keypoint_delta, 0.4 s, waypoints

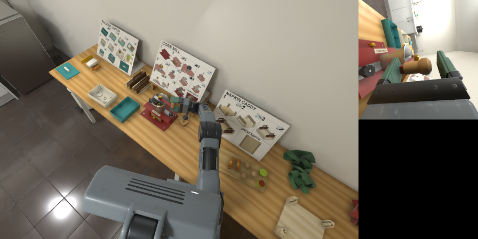R 5 910 675, -99 0 13, 0 -100 0, 78. Base. Camera 1121, 5 85 53, 100 -5 0

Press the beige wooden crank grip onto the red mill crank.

R507501500501504499501495499
